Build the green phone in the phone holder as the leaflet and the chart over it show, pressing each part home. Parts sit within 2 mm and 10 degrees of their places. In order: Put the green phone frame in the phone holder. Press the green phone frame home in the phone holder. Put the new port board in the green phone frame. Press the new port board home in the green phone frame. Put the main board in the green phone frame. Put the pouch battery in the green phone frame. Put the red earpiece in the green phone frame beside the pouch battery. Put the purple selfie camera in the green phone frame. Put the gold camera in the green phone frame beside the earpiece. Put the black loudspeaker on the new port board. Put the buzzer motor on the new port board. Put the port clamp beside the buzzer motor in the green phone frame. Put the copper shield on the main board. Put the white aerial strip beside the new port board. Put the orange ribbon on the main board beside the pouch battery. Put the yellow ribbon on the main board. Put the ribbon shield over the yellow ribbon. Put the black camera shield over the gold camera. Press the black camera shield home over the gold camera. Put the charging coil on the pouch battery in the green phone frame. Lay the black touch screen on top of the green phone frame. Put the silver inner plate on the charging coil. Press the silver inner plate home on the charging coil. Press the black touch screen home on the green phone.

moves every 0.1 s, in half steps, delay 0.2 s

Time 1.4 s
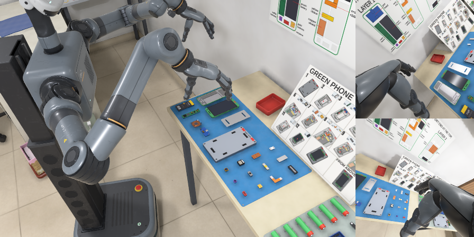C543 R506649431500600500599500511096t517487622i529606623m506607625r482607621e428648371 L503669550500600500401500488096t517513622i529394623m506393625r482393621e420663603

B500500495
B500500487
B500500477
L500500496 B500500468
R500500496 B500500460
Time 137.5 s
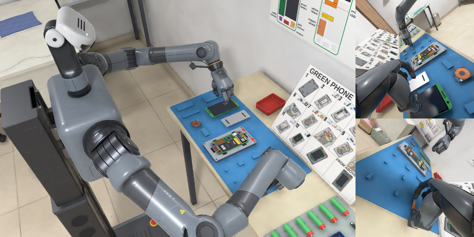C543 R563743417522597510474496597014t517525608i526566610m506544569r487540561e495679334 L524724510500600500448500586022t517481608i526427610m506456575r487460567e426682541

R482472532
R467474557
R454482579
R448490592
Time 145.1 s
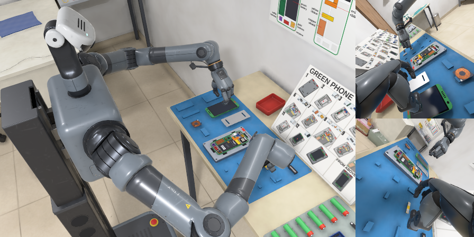C543 R559739432521597510474495596019t517522607i526570609m506544575r487540566e499680339 L524724510500600500448500586022t517481608i526427610m506456575r487460567e426682541

hold
hold
R500500500
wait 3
R498506501
R498512501
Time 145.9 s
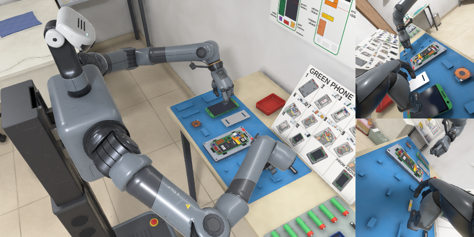C543 R559740432521597510474496596019t517522607i526570609m506544575r487540566e499681340 L524724510500600500448500586022t517481608i526427610m506456575r487460567e426682541

R500514500
R500512500
hold
R499504498
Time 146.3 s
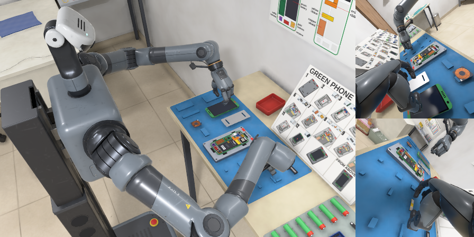C543 R559742432521597510474496596019t517522607i526570609m506544575r487540566e499682340 L524724510500600500448500586022t517481608i526427610m506456575r487460567e426682541

hold
R500500500
hold
hold
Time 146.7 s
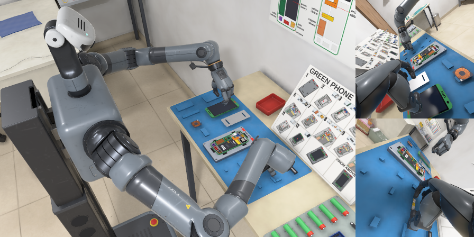C543 R559743432521597510474496596019t517522607i526570609m506544575r487540566e499682340 L524724510500600500448500586022t517481608i526427610m506456575r487460567e426682541

Rt501503500i500497500
Rt501505500i500495500
hold
Rt500503500i500496500
Rt500498500i500499500
Rt500501499i500497499m500500499r500500499
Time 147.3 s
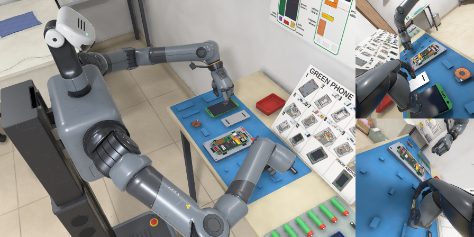C543 R559743432521597510474496596013t517525608i526566609m506544575r487540566e499682340 L524724510500600500448500586022t517481608i526427610m506456575r487460567e426682541

Ri500497498m500500497r500500497
Rt500504499i499496498
Rm500500497r500500497
Rm500500497r500500497
Rm500500497r500500497
R500496500m500500497r500500497
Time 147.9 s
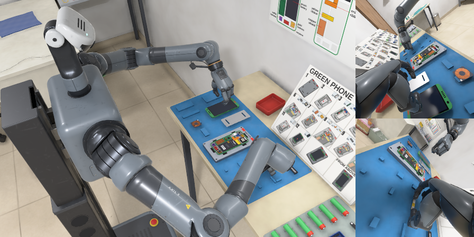C543 R559743432521597510474496596013t517525608i526566609m506544572r487540563e499682340 L524724510500600500448500586022t517481608i526427610m506456575r487460567e426682541

R498490501
R492480507m500500497r500501498
R484472516
R466472537
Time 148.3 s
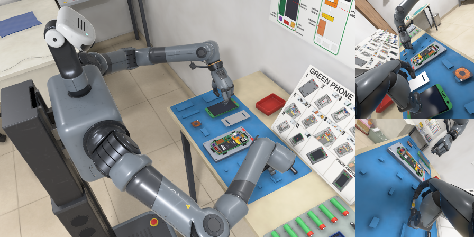C543 R559743432521597510474496596013t517525608i526566609m506544568r487540560e499682340 L524724510500600500448500586022t517481608i526427610m506456575r487460567e426682541

R447476555
R430486570
R424494576
R423500578
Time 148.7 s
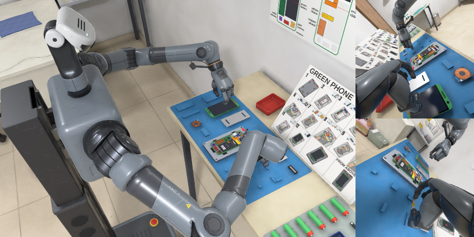C543 R552737439521597510474496596013t517525608i526566609m506544566r487541559e499681340 L524724510500600500448500586022t517481608i526427610m506456575r487460567e426682541

R425500577
R433500570
R443502560
R459504541
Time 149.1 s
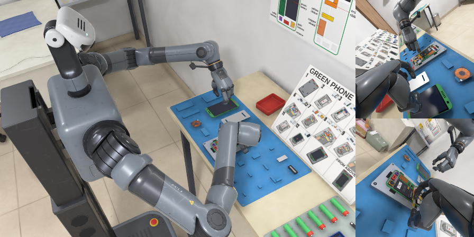C543 R536737455521597509474497596013t517525608i526566609m506544566r487541559e500687346 L524724510500600500448500586022t517481608i526427610m506456575r487460567e426682541

R476506522
R489504509
R497504502
hold
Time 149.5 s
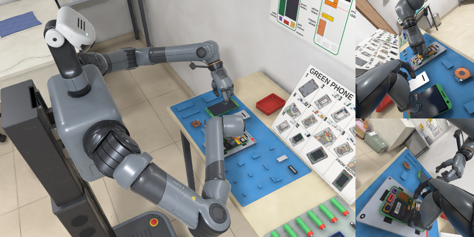C543 R527738465521597509474497596013t517525608i526566609m506544566r487541559e500691352 L524724510500600500448500586022t517481608i526427610m506456575r487460567e426682541

hold
hold
hold
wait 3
R500502500
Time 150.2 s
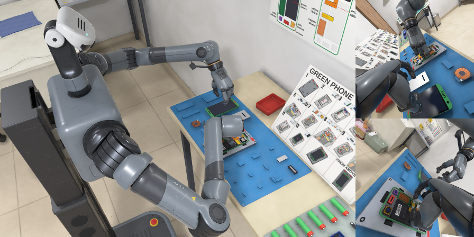C543 R527738465521597509474496596013t517525608i526566609m506544566r487541559e500692353 L524724510500600500448500586022t517481608i526427610m506456575r487460567e426682541

hold
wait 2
R500504500499500498500
R500508500501498497500
R500510500
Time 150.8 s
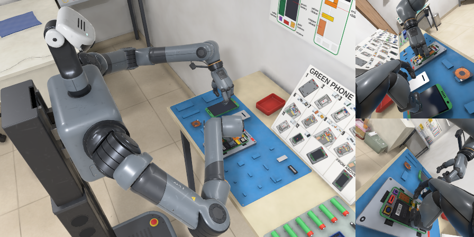C543 R527739465522597509474497596013t517525608i526566609m506544566r487541559e500692353 L524724510500600500448500586022t517481608i526427610m506456575r487460567e426682541

R500508500
R500506500
R500504500
hold
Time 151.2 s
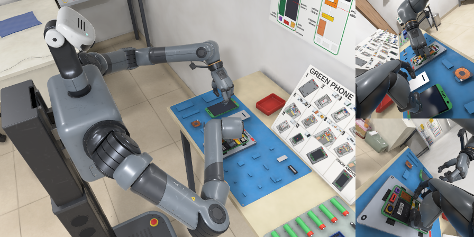C543 R527741465523597510473497596013t517525608i526566609m506544566r487541559e500692353 L524724510500600500448500586022t517481608i526427610m506456575r487460567e426682541

hold
Rt501502499i500498499
Rt501500500i500499500
Rt500499500i500501500
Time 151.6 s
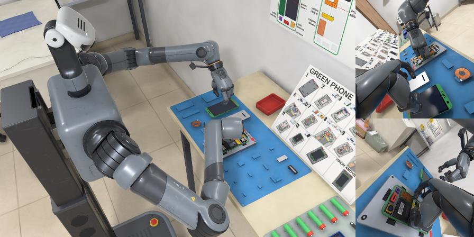C543 R527741465523597510473497596013t517525608i526566609m506544566r487541559e500692353 L524724510500600500448500586022t517481608i526427610m506456575r487460567e426682541

Rt500498500i500502500
Rt499497500i500503500
Rt500498500
hold
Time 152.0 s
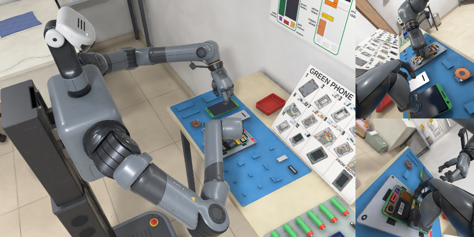C543 R527741465522597510473497596015t517524608i526567609m506544566r487541559e500693353 L524724510500600500448500586022t517481608i526427610m506456575r487460567e426682541

hold
hold
hold
R500496500
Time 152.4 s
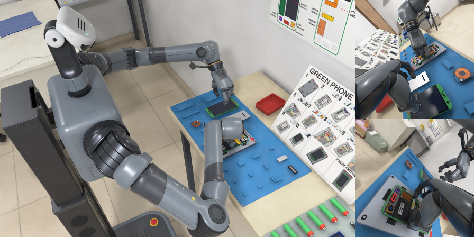C543 R527741465522597510473497596018t517522608i526569609m506544566r487541559e500693353 L524724510500600500448500586022t517481608i526427610m506456575r487460567e426682541

R500490500
R497490511m500500504r500499503
R491496531m500500506r500499505
R491502536t500501500m500500506r500499506
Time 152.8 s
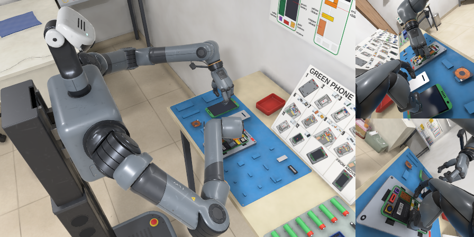C543 R527740466523597510473497596018t517522608i526569609m506544566r487541559e500692353 L524724510500600500448500586022t517481608i526427610m506456575r487460567e426682541

R495504519m500500505r500500505
R499508503
R499510498m500500502
R499508498r500500501
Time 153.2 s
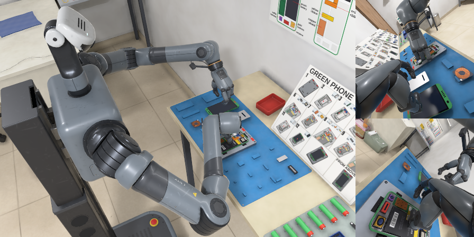C543 R526740471522597510473497596017t517523608i526569609m506543573r487540565e501694357 L524724511500600500448500586022t517481608i526427610m506456575r487460567e426682541

hold
R500500500
R500490500t501499501
R500482500
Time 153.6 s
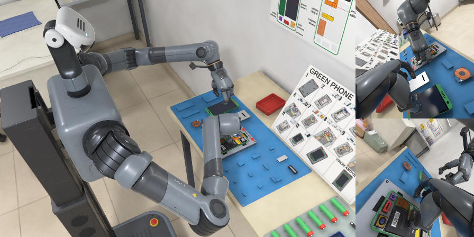C543 R526741471523597510473497596016t517524607i526569609m506543574r487540567e501694357 L524724510500600500448500586022t517481608i526427610m506456575r487460567e426682541

R500480500
R500486500
hold
R500498500
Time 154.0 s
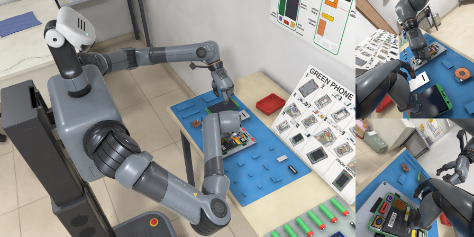C543 R526738471523597510473497596017t517523608i526569609m506543574r487540567e501693357 L524724510500600500448500586022t517481608i526427610m506456575r487460567e426682541

hold
hold
R512494493t500505500i500495500
R529490483t500506498i499495498m500500499r500500499
R553492468t500502500i500498500m500500501r500500501
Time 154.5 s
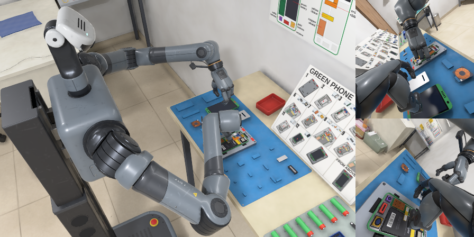C543 R526737471522597510473497596017t518523608i526569609m506543574r487540567e501693357 L524724510500600500448500586022t517481608i526427610m506456575r487460567e426682541

R571494455t500501499i500498499m500500501r500500499
R587496446t501508497i499491496m500500498r500500498
R595498444498502501500t500501500i500499500m500501500r500500499
R595500444t500505499i499495499m500500499
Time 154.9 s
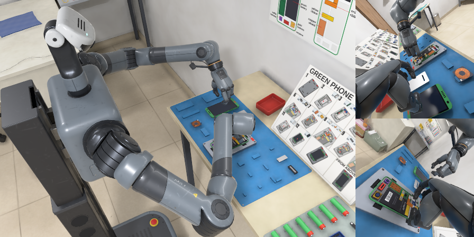C543 R538735463523597510473496596010t518528607i526564608m506543575r487540566e503689354 L524724510500600500448500586022t517481608i526427610m506456575r487460567e426682541

R595500444t499497502i500504503m500500501r500500502
R595500441i500503502m500500501r500500501
R592502443
R582512451
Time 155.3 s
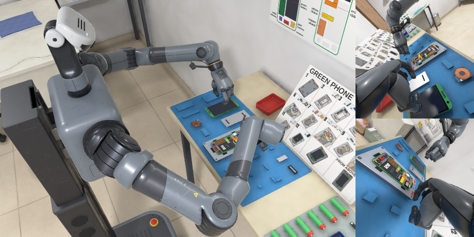C543 R559735451522597510474496596005t517531607i525561608m506544574r487540566e505684352 L524724510500600500448500586022t517481608i526427610m506456575r487460567e426682541

R567524460
R541526475500502500500
R521522488
R507512496
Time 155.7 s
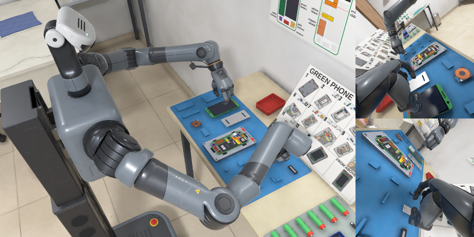C543 R575738441521597510474496596009t517529608i525564609m506544575r487540567e507682355 L524724510500600500448500586022t517481608i526427610m506456575r487460567e426682541

R502504499
R500502500
hold
hold
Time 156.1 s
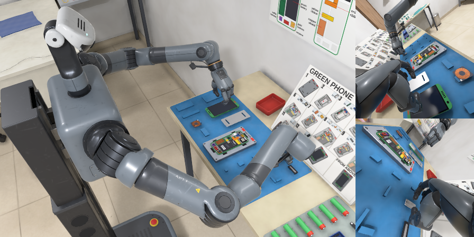C543 R576740440522597510474496597009t517529608i525564609m506544575r487540567e507683357 L524724510500600500448500586022t517481608i526427610m506456575r487460567e426682541

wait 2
R499504498
R499510498
R497512499
R498510501
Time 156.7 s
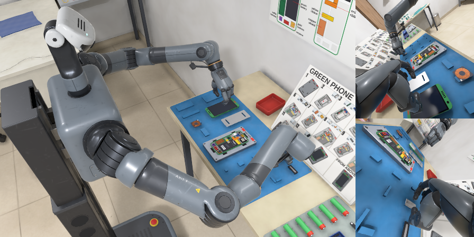C543 R576741440522597510474496597009t517529608i525564609m506544575r487540567e507683357 L524724510500600500448500586022t517481608i526427610m506456575r487460567e426682541

R500506500
R500504500
hold
hold
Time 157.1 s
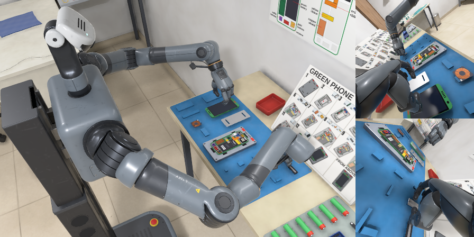C543 R576743440522597510474496597009t517529608i525564609m506544575r487540567e507684357 L524724510500600500448500586022t517481608i526427610m506456575r487460567e426682541

hold
Rt500505500i499495500
hold
Ri499495500
Rt500498500i500499500
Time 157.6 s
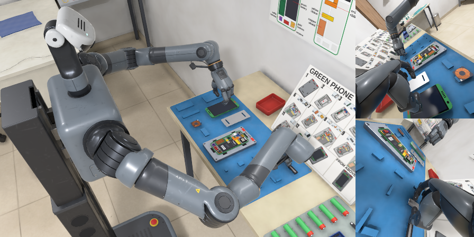C543 R576743440522597510474496597005t517531608i525561609m506544575r487540567e507684357 L524724510500600500448500586022t517481608i526427610m506456575r487460567e426682541

Rt501501499i500497498m500500499r500500499
Rt501502498i500496497m500500497r500500497
Rt501504499i500495498
Rm500500497r500500497
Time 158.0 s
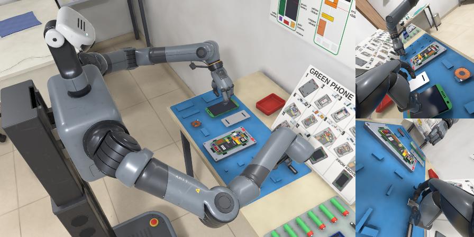C543 R576743440522597510474496597004t517531608i525559609m506544574r487540566e507684357 L524724510500600500448500586022t517481608i526427610m506456575r487460567e426682541

Rm500500497r500500497
Rt501504498m500500497r500500497
R500498500m500500497r500500497
R500492500
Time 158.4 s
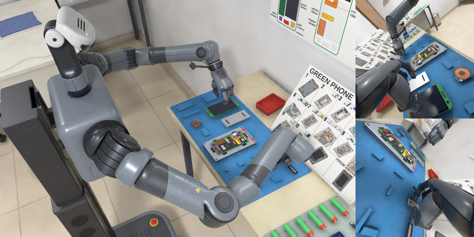C543 R576743440522597510474496597004t517531608i525559609m506544570r487540562e507684357 L524724510500600500448500586022t517481608i526427610m506456575r487460567e426682541

R495484503m500500497r500501498
R485474509e502486487
R461470521
R433472540
